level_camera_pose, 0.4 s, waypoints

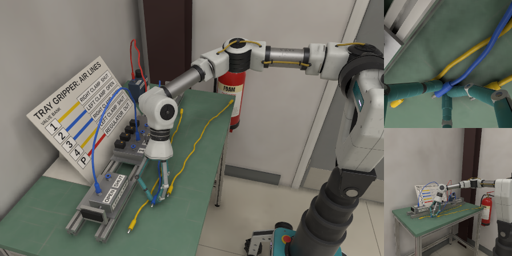R -103 732 564, -7 92 -38, 100 8 2, 6, tips 0 -15 197, -1 5 196, -8 3 198. Camera 740, 1 62 78, 100 -1 0
R474683391493592462600508502006t500500500i500500500m500500500

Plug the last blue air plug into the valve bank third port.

R475681393493593464599509505040t500527490i470478481m536481480
